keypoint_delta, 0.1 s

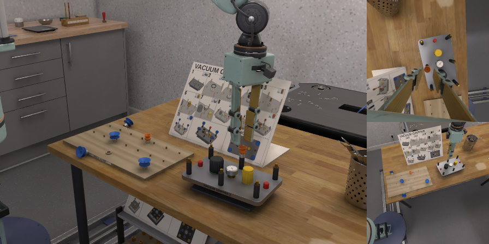R 174 488 1119, -3 100 -2, -83 -4 -56, 38. Base. Camera 650, 0 37 93, 100 0 0

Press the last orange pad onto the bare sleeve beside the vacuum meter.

R481484515499500503501500501 B500500500
